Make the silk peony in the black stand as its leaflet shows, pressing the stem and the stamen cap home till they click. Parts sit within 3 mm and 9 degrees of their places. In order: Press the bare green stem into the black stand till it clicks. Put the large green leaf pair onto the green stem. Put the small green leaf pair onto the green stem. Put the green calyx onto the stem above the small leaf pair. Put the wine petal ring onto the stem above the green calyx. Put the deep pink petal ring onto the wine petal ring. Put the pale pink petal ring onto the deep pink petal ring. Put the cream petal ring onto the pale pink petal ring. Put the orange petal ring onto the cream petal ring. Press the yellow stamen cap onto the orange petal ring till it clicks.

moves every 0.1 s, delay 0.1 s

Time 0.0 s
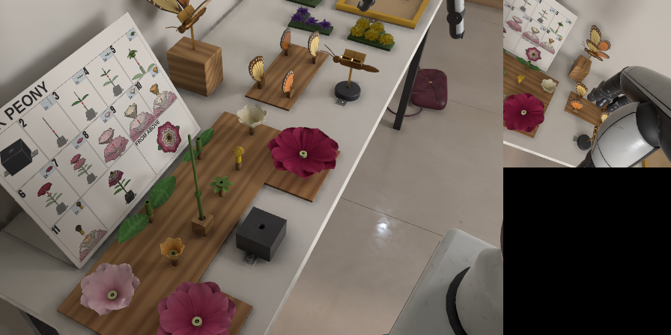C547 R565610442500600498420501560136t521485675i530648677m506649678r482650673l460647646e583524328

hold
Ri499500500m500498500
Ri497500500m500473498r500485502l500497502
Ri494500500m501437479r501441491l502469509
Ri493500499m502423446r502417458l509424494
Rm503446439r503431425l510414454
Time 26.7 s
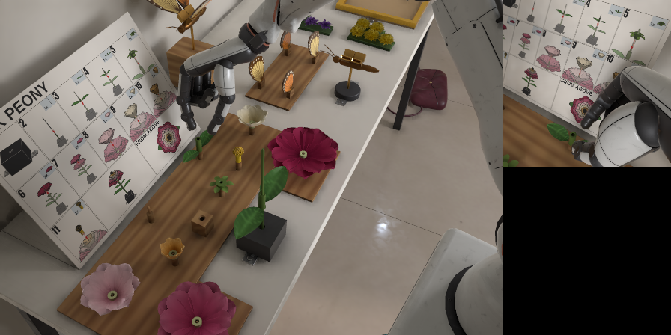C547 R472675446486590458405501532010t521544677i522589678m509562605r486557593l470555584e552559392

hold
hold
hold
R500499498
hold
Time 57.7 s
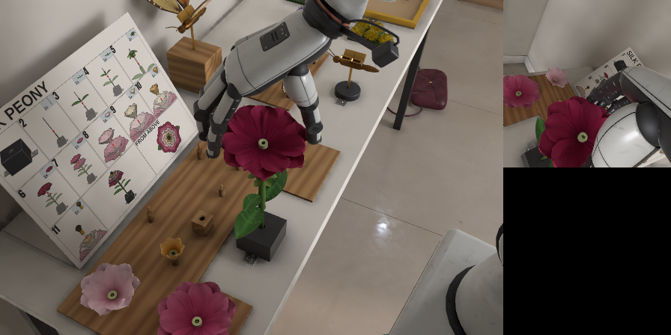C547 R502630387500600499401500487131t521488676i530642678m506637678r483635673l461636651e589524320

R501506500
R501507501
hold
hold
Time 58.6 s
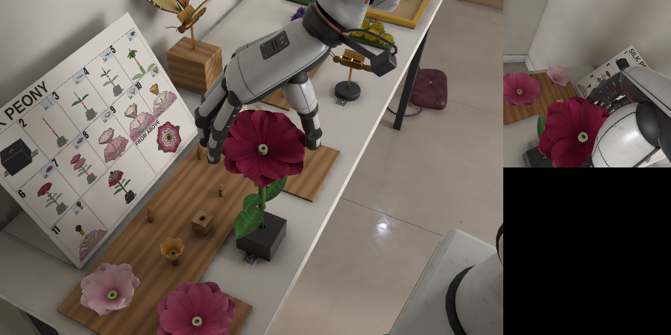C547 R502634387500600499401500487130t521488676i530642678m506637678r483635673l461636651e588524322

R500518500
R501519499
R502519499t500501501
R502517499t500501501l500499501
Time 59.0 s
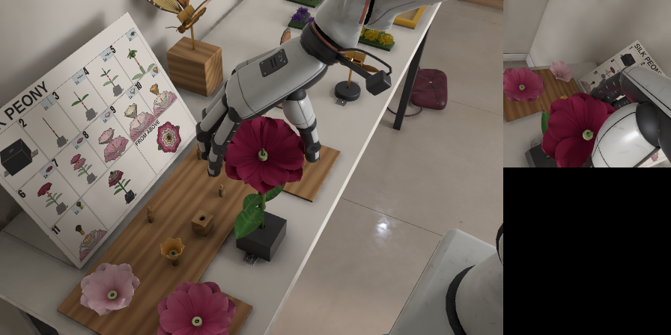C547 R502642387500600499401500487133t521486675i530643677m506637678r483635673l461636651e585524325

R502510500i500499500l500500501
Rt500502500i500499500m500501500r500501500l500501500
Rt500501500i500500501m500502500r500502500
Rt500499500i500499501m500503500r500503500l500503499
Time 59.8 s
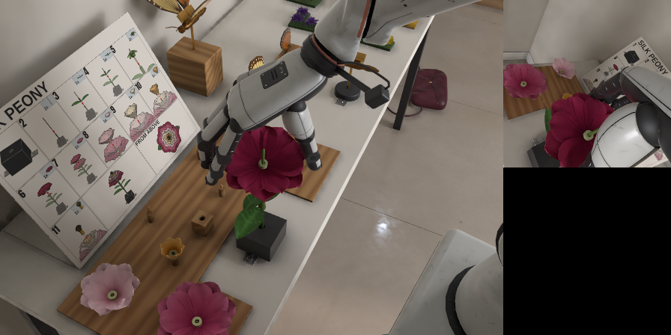C547 R502645387500600499401500487136t521482674i530650676m506644678r482642673l461640650e585524326

Rt500496497i499512494r500512496l499513493
Rt500502500i500511493
Ri500510494l500506496
Ri501501498
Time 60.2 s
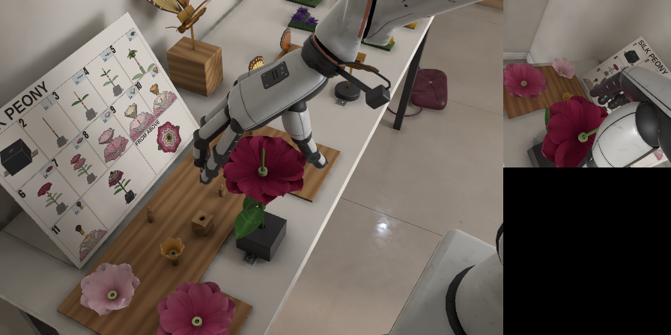C547 R502645387500600499401500487136t521477672i530662670m505656674r482657669l460652643e585524326

Ri500494502l500502499
Rt500499499i500493503
hold
Ri500498501
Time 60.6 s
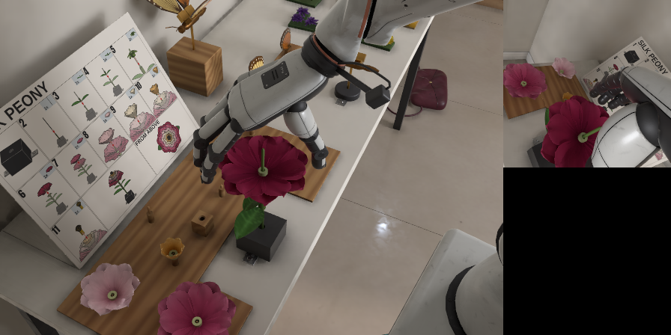C547 R502645387500600499401500487136t521477671i530656673m505656674r482657669l460654641e585524326

Ri500499501
hold
R500498500
R500490500
R498480498
R493472489500497500500
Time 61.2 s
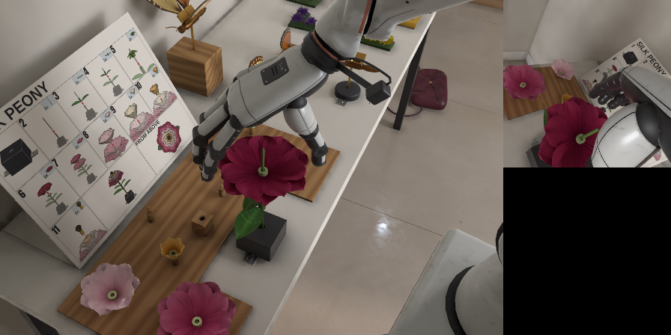C547 R502640387500600499401499488136t521477671i530655673m505656674r482657669l460654641e586524324

R487471478500494500500
R481480467500491500500
R477490459499488499500
R474497454499487499500
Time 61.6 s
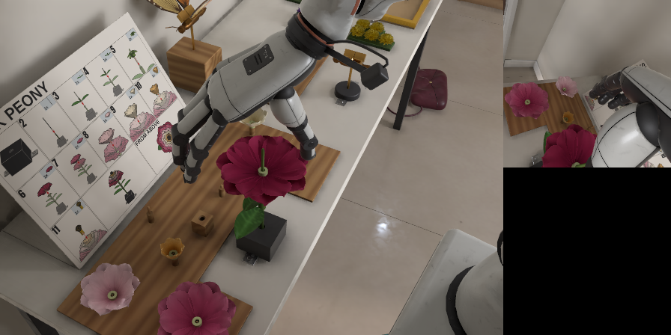C547 R494631374501600499403501475136t521477671i530655673m506657674r482657669l460654641e591524321

R474502454499486500500
R475512457499486501500
R477523462499486501500
R479535468499486501500
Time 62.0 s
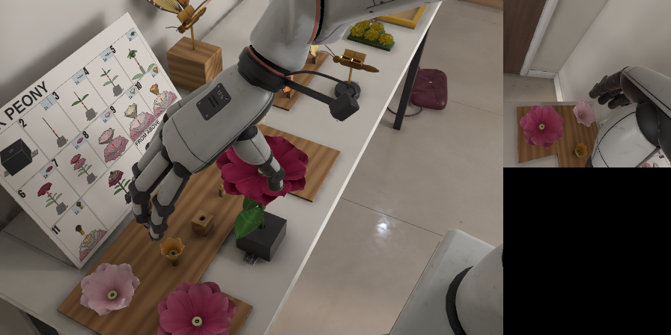C547 R483636355502600500411502455136t521477671i530655673m506657674r482657668l460654641e586524326

R481542473499487501500
R486548479499488502500
R491552484499489502500
R496552489499491501500
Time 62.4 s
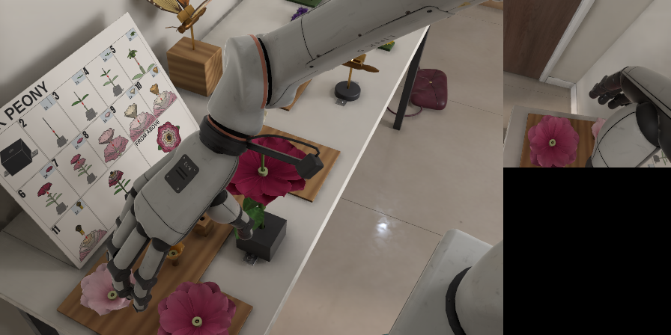C547 R476657346503600501421503439136t522477671i530655673m506657674r482657668l460654641e569525335

R498548493499493501500
R499535497499495502500
R500523500500496502500
R501510501500498501500
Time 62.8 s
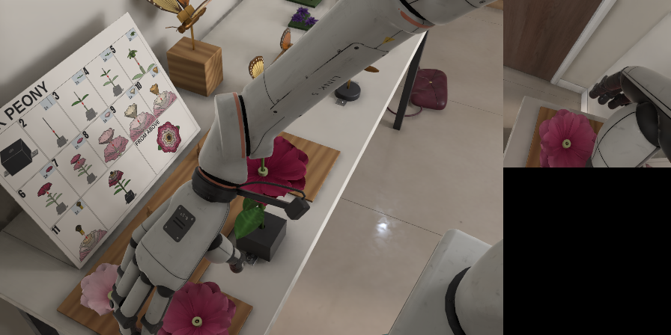C547 R474672344502600500427502432136t522477671i530655673m506657674r482657668l460654641e555529341

hold
hold
hold
hold
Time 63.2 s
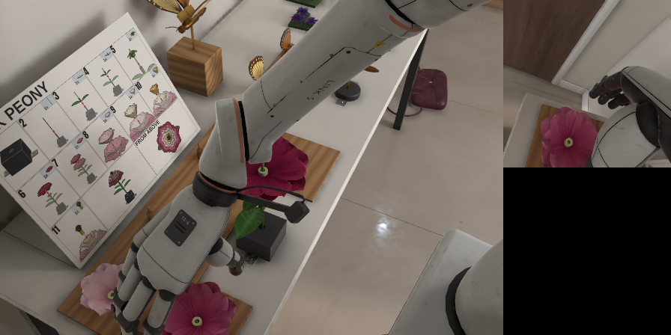C547 R474673344502600500427502432136t522477671i530655673m506657674r482657668l460654641e554530342

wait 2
Rt500502501i501498501m501499501r500488503l500497502
Rt500505503i503496503m502496502r500444497l502471511
Rt500508504i503491504m503494503r502408461l507423501
Ri502494503m502494503r503422432l510408461
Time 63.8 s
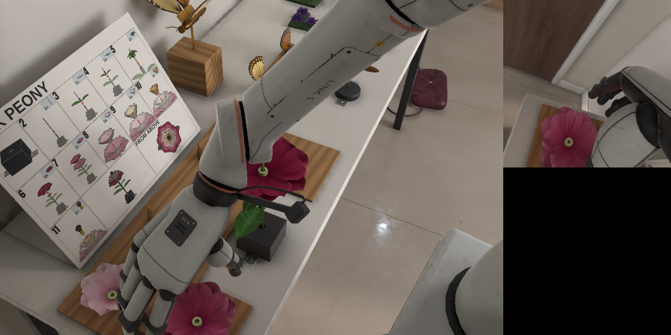C547 R475673344502600500427502432136t521481674i533651676m508653676r483594661l463616653e554529342

Rt500503501r502462439l507439434
Ri501501500r501492470l503481449
Rr501499493l500500477
Rr501500497
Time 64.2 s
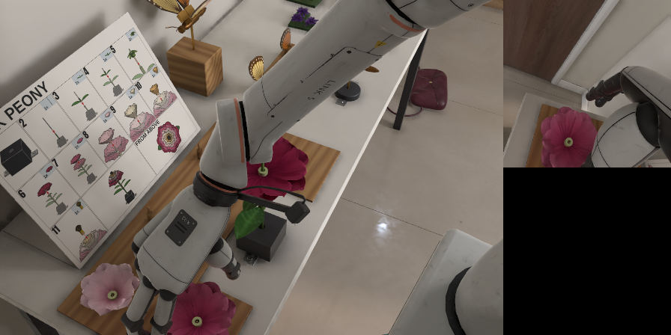C547 R475673344502600500427502432136t521484675i534649677m508649678r485556601l469555588e555529342

Rr501500497l501500497
Rr500500497l501501498
Rr500500497
Rr500500497
Rr500500497
hold
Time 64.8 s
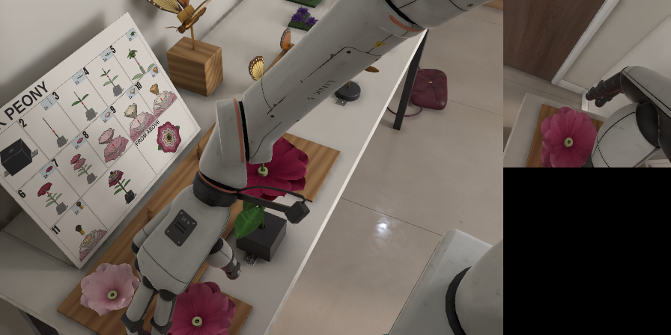C547 R474673344502600500427502432136t521484675i534649677m508649678r486556595l470556584e554530342

Rr500501498
Rr500501499
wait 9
R501505500t500502501i500498501m500498500
R501510500t500504501m500497500
R501514501t500506502i500499500m500498500
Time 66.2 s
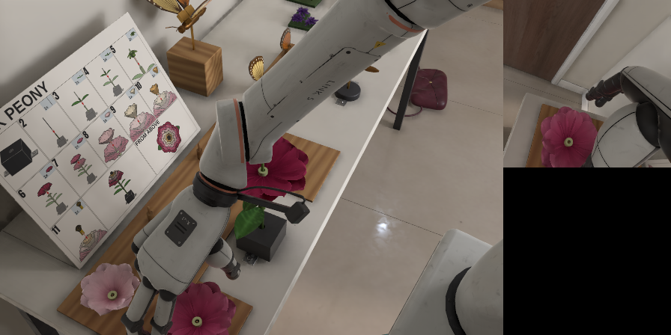C547 R475675344502600500427502432136t521485675i534647677m508648678r486557594l470556584e553530342

R500513502t500504501i500497500m501497500
R500513501t500504501i500499501
R501511501t500506501i500497501m500497500r500500498l500500499
R501507500t500499500m500499500r499500500l500500501
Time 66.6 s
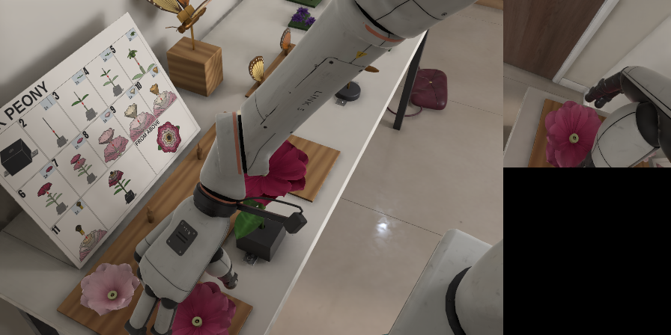C547 R474681344502600500427502432132t521491677i534645678m509645678r486557594l470556584e548533345

R501501500t500502501i500496501m500497501r500500499l500500499
Rt500497499i500499499m500499500r500500501l500500501
Rt500500499i500499499m500497500
Rt500501499i500497499m500496500
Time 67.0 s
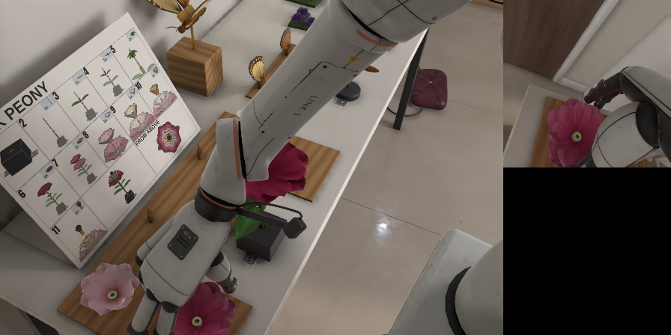C547 R474682344502600500427502432128t521492677i534641678m509642678r486557594l470556584e548533345

Rt500504500i500495500m500495500
Rt500505500i500495500m500495500
Rt500503500i500498500m500499500r500500499
Rt500506501i500497501m500497500r500501497l501500498
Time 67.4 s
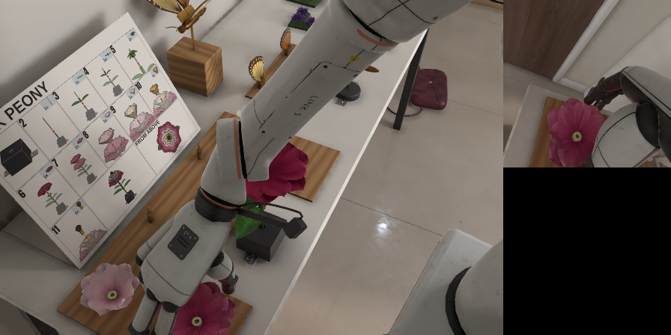C547 R474682344502600500427502432120t521495677i534636678m509637678r486557594l470556585e548533345

Rt500510501i500495501m500496500r500500496l501500496
Rr500500496
Rt500509501i500494501m500496500r500500496l501501496
Rr500500496l501501496
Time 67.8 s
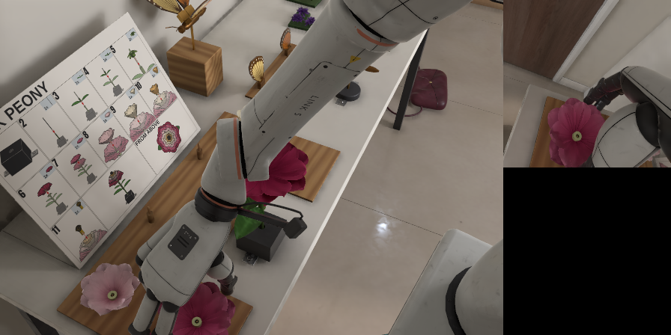C547 R474682344502600500427502432115t521499677i534635678m509635678r486557590l470556581e548533345

Rt500506501i500496500m500497500r500500496
Rt501504500i499497500m500499500r500501496l500501497
Rt501502500i499498500l500501497
Rt501501500i500499500m500501500r499502498l500501499
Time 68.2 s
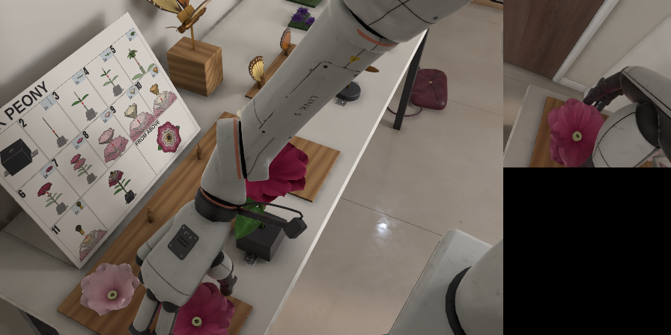C547 R474682344502600500427502432113t521499677i533634678m509634678r486557585l470557576e548533345

Rr499501501l500500501
R501498500t500499500i501500500r499500503l500499503
R501493500m500501500r500500504l501499504
R501487500t500501500i500499500m500499500r500500504l501499504
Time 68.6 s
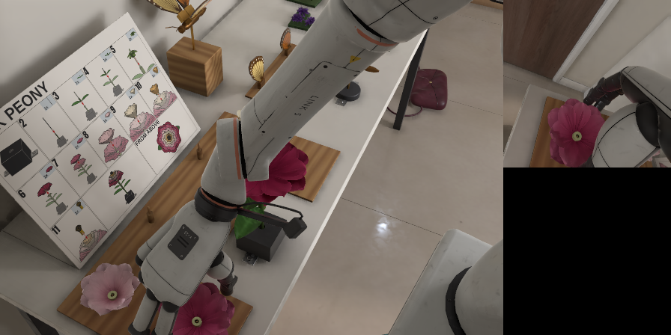C547 R474682344502600500427502432114t522499677i534634678m509635678r486558585l469558577e548533345

R501478500t500501500i499501500m500499500r500500503l501499503
R503470501i499499500r500500503
R503464503i500499500l500499502
R503460504r500500502
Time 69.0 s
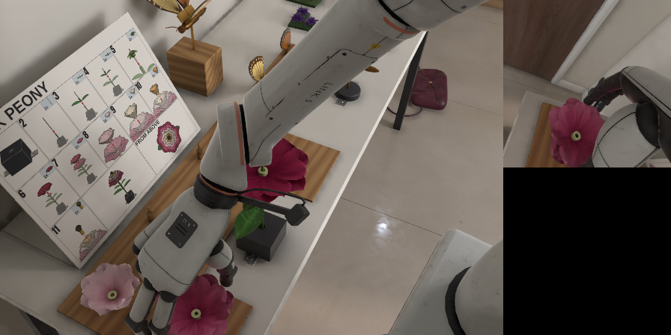C547 R475671344502600500427501432115t522498677i533634678m509634678r486558590l470556582e558528340

R503453506
R503447508
R504445509
R505446510
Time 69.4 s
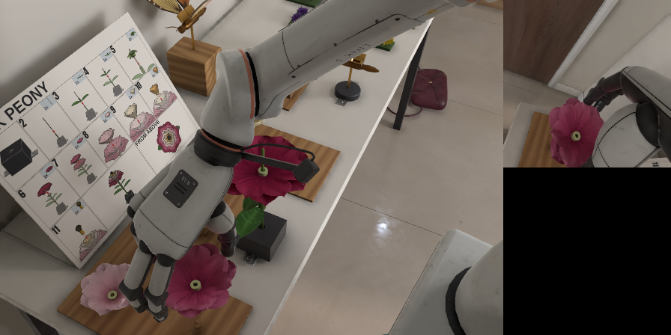C547 R476653346501600500427501432114t522498677i534633678m509634678r486558592l469555583e569525336

R508447514
R510451520r500500501l501500501
R515457528
R521467535
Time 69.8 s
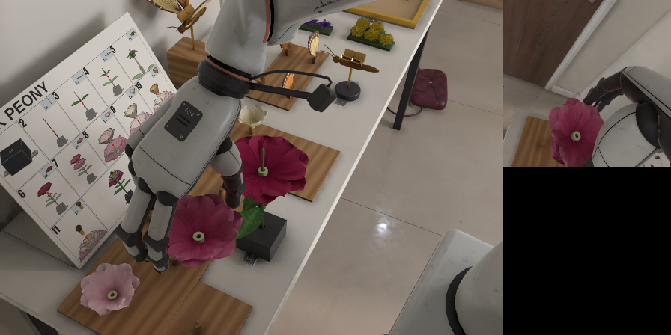C547 R479631352501600500427501432114t522498677i534633678m509634678r486558592l470555583e580524330

R525478541
R527489545
R528496548
R527499548
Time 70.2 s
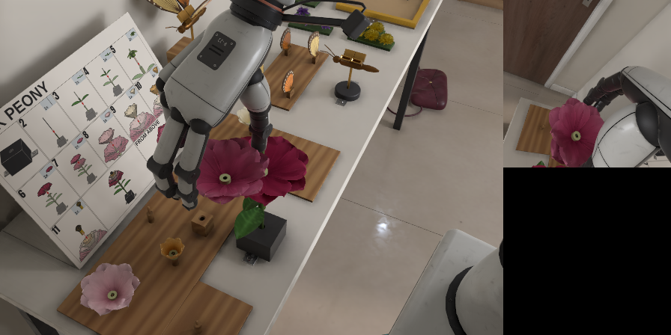C547 R489620369500600500427500432114t522498677i534633678m509634678r486558593l470555584e582524329

R525503544
R522508535
R515513522
R507516511
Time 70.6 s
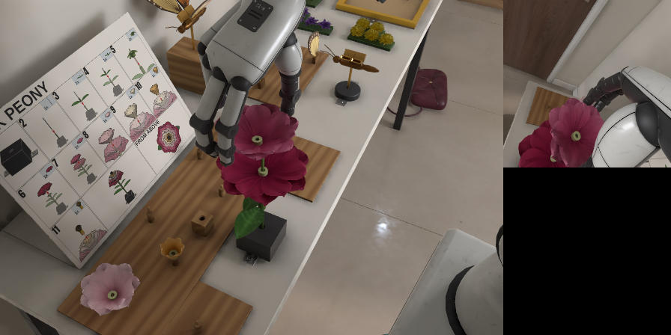C547 R501622388501600499427500432114t522498677i534633678m509634678r486558593l470555584e578524336

R502511504
hold
hold
R501500500
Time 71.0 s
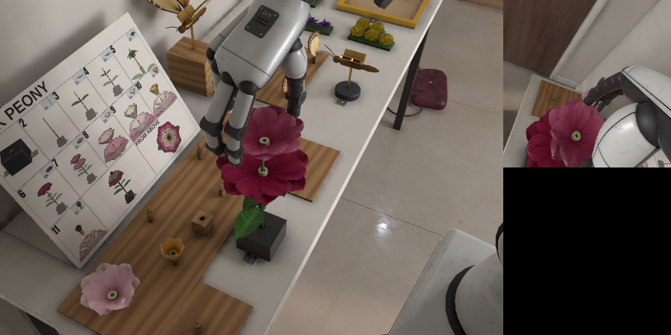C547 R501626390502600500427501432114t522498677i534633678m509634678r486558593l470555584e577524337

hold
R500500499
R499501499
R499502499
R500504499
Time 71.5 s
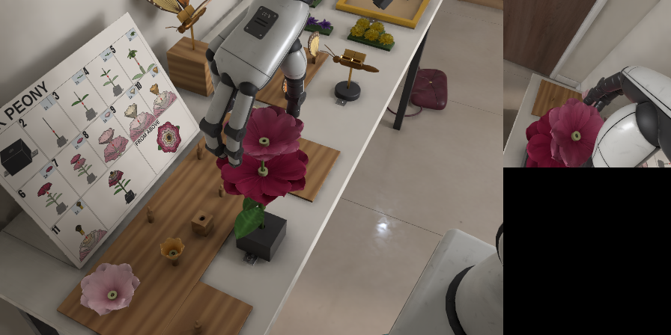C547 R501626390502600500427502432114t522498677i534633678m509634678r486558593l470555584e577524337

R500505499
R500507500
R500506501
R500503500
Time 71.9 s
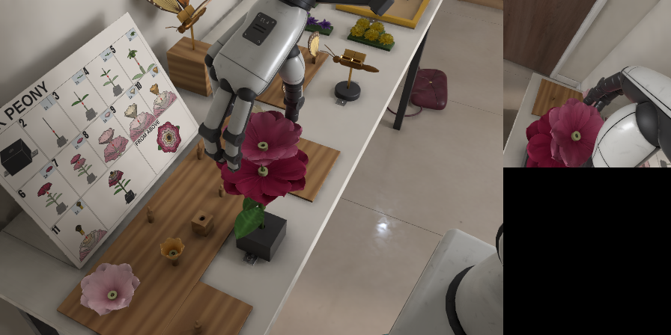C547 R501629389502600500427502432114t522498677i534633678m509634678r486558593l470555584e576524339

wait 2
Rm500501500
hold
R501500500
R501505500
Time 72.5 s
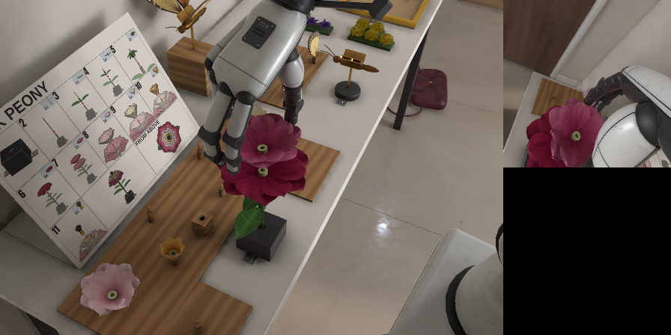C547 R501630389502600500427502432114t522498677i534633678m509635678r486558593l470555584e576524339

R501511500
R501514500
R501515500
R501515499
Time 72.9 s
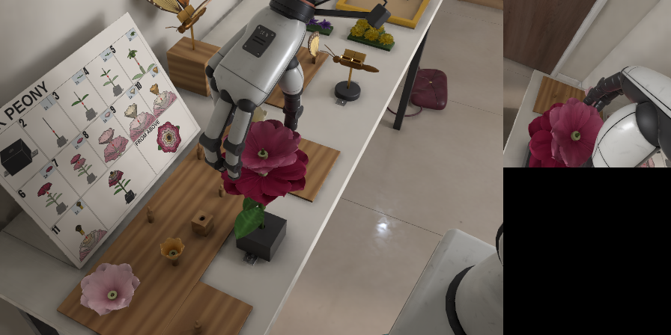C547 R501634389502600500427502432114t522498677i534633678m509635678r486558593l470555584e574525341

R501513499
Rt500498500i500502500m500502500
R501502500t500494500i499503501m500506500r500500501
Rt500491500i500508500m500509500l500500501
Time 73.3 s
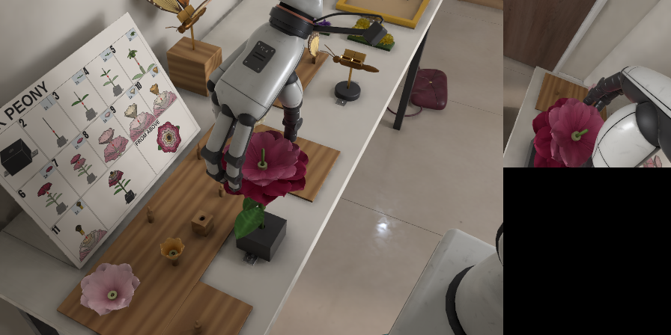C547 R501639389502600500427502432115t522498677i534634678m509635678r486558593l470555584e574525342

Ri500506500
Ri500506500
hold
hold
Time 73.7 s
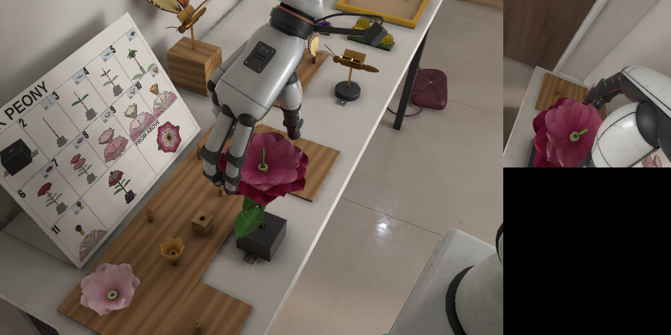C547 R501639389502600500427502432133t522489677i534643678m509644678r486558594l470555585e574525342

hold
R500489500
R498479498t500501500m500499500
R489473492500502500500t500502501i500501500
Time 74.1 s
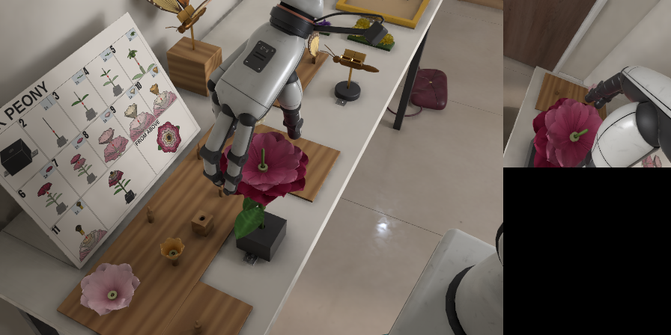C547 R501638389502600500427502432134t522489677i533644679m509644678r486558594l470555585e574525341

R477474485500505500500t500506501i500499500m500496500r500500497l500501497
R466482480500507500500t500502500i500497500m500497500r500499500l501500500
R459491478500508500500t500502500i500499499m500496500
R456497475500509500500i501503498
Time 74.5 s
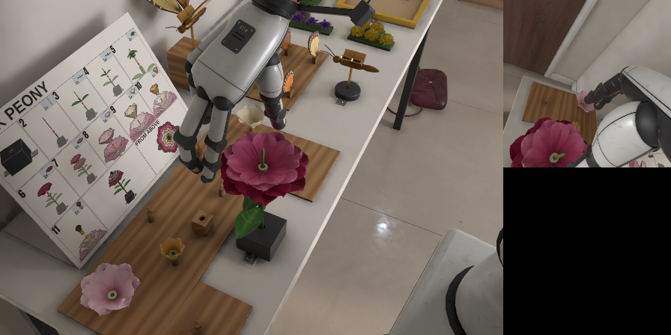C547 R489627383503600500422502438125t522492677i533637680m509641678r486557593l470556584e575524337

R456500472500509501500i501503498m500496500
R458502474500509502500i501501497
R458505476500509503500t500501499i500500497m500496500
R457509477500510503500t500502499i500511497
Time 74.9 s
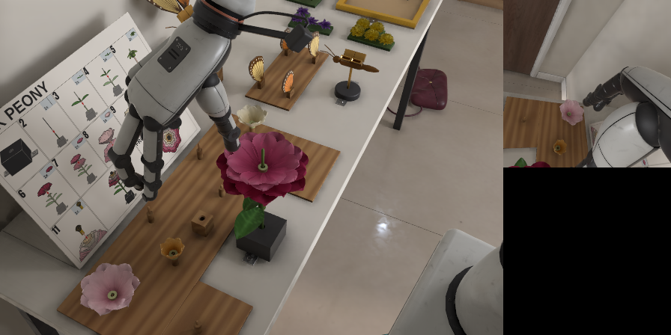C547 R470628372505600500414504449121t522493677i534635680m509637678r486557594l470555585e571525337

R455514476500511503500t500503500m500496500
R459521478500511503500t500505500
R465527481500511503500t500501500i500499500m500499500
R472535483500511503500t500504500i500496501m500499500r500501499l500500499
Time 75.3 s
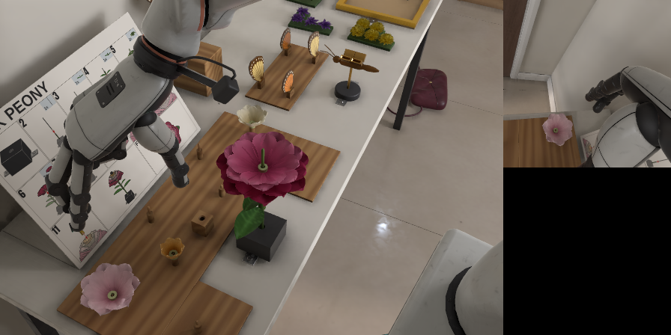C547 R452635362504600499407503463120t522498677i534647678m509633678r486557594l470555585e561527339

R477542485500511503500t499501500i500498500r500501500l499500500
R484546490501510502500t499502500i500494500l500500501
R489548494501509502500i500490500r500500501l500500501
R493547496500508502500t500502500i500501500m500499500l501500500
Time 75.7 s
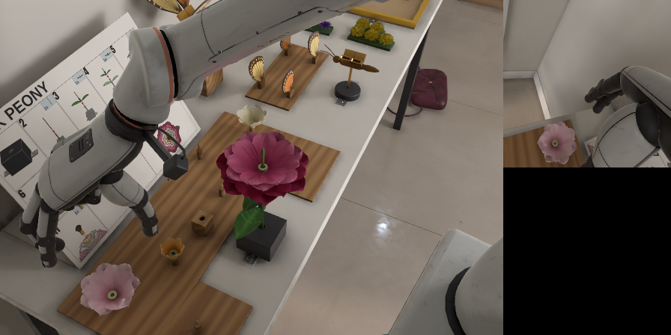C547 R443651356504600499403503476116t521500677i534642678m509632678r486558593l469555585e553530340

R496543496500507502500t500506500i500502500m500497500r500500498l500500498
R498534498501505502500t500501500i500497500m500501500r499500500l501500500
R499521499501503502500t500498500i500494500m500501500
R501509500501502501500t500497500r500500501l500500501
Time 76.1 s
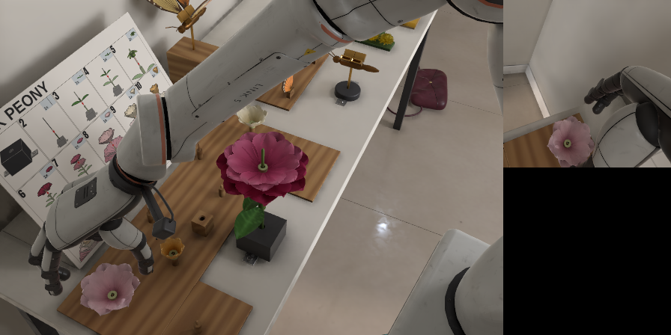C547 R440670354503600498401502486109t521504677i533638679m509630678r486557593l470555584e543535341

Ri500497500
Rt500503500i500501500m500499500l500500499
R501499500t500507500i500499500m500497500r500500497l501501497
R501500500t500501500i500497500m500499500r499500500l501500500
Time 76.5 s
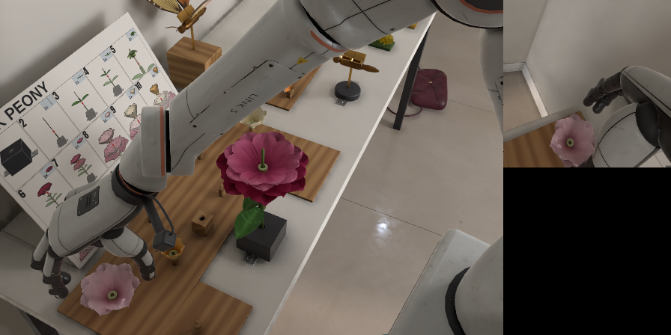C547 R439672354502600499401502488109t521503677i534634679m509631678r486557594l470555584e541535341

R501505501t500501500i500498500m500498500r500500501
R501510502t500498500
R500512502i500502500m500499500
R501512502t500503500i500499500m500498500r500500499l500500499
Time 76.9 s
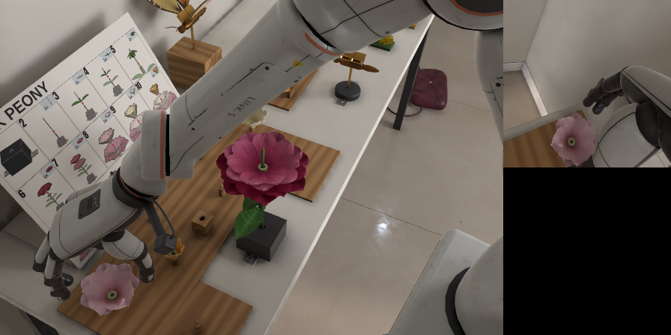C547 R439675355502600499401502487105t521504677i534632679m509629678r486557594l470555585e539537342

R501511502t500501500i500500499m500499500r499500500l500501500
R501510502i500497500l500500501
R500506501i500496500r500500501l500500501
Rt500502500i500499500m500498500r501500500l500500499
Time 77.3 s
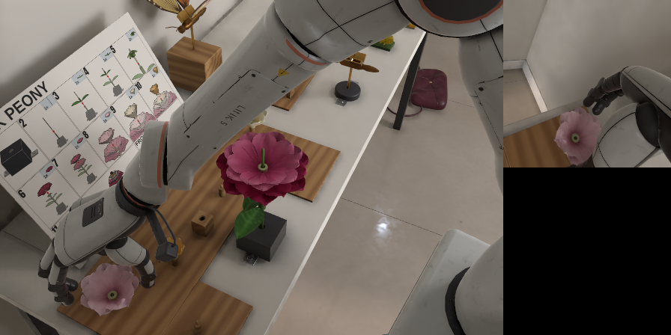C547 R439680355502600499401502488103t521505677i533631678m509628678r485557594l470556585e536539344

Rt500499500i500499500m500501500l501500500
Rt500501500m500499500l501500499
Rt500505500i500497500m500497500r499500497l501500498
Rt500503500i500496500m500495500r499500500l500500501
Rt500503500i500496500m500495500l500500501
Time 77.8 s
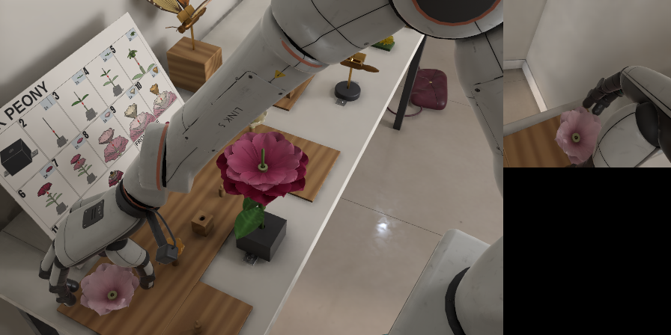C547 R439681355502600499401502488096t521509677i533627678m509625678r486557592l470556583e536539344

Rt500503500i500496500m500496500
Ri500496500m500497500
Rt500503500i500496500
Rt500501500i501500500
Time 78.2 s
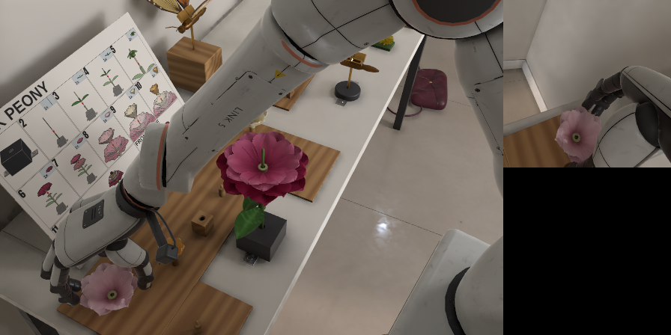C547 R439681355502600499401502488090t521511677i533622678m509621678r486557594l470556585e536539344

Rt500505500i500499500m500497500r500500497l500500497
Rt500509500i500498500m500495499r500500496l501500496
Rt500508500r500500496l501501496
Rt500509500i500495500m500493500r500500496l501501496
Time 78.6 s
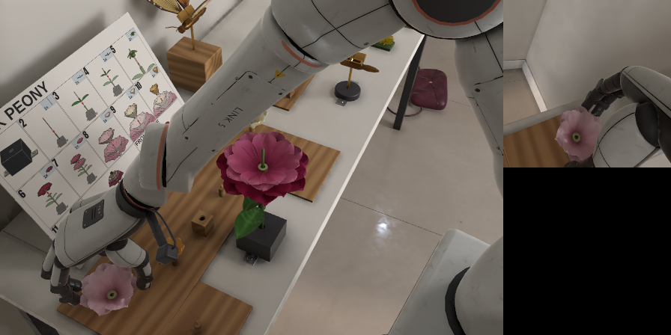C547 R439681355502600499401502488087t522513677i534621678m509620678r486557590l470556581e536539344

Rr500501496l501501496
Rm500494500r500501496
Rt500506500i500498500m500496499r500501496l500501497
Rt500504500i500499500r500501496l500501497
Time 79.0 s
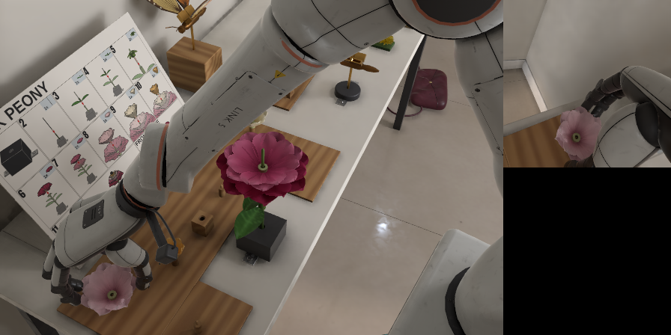C547 R439681355502600499401502488084t521514677i534619678m509618678r486558585l470557577e536539344

Rt500502500i499500500m500498500r500502498
R501498500i500501500m500499500r500501500l501500501
Rt500501500r500500503l501499503
R502498500r500499504l500499504
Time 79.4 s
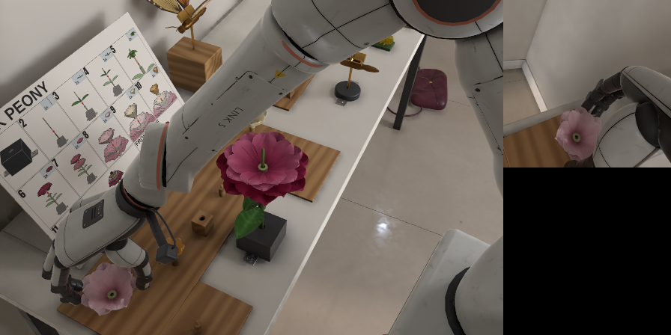C547 R439680355502600499401502488085t522513677i534620678m509618678r486559584l470558576e536539344

Rt499500500m500499500r500499504l500499504
Rr500499504l500499503
Ri500501500l501499503
R500496500r500500503
